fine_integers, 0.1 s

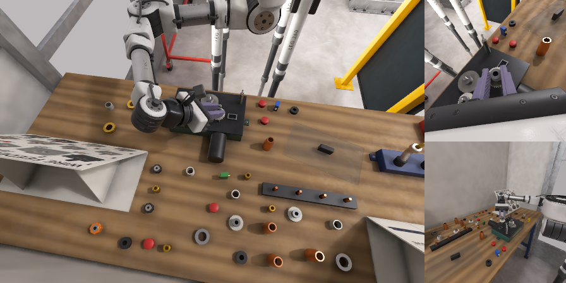R 562 -93 115, -55 62 -56, 74 67 1, 20. Base. Camera 911 -53 609, -44 -7 -90, -16 99 0
56241,-9295,11527,-8900,-20201,-4805,2031,0,0,0

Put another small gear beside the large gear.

56328,-9183,11026,-8896,-20196,-4809,1102,15,12,0
